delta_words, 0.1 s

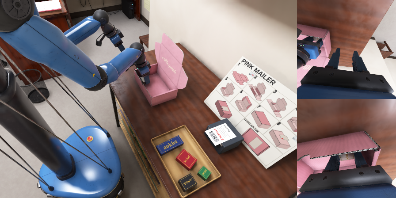R 5 734 789, 22 97 10, -42 0 91, 44. L -131 606 897, 38 91 18, -43 0 91, 40. Base. Camera 764, 2 76 65, 100 -3 0

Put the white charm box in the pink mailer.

R down 4 open 15 L right 0 tipaway 0 B500500500
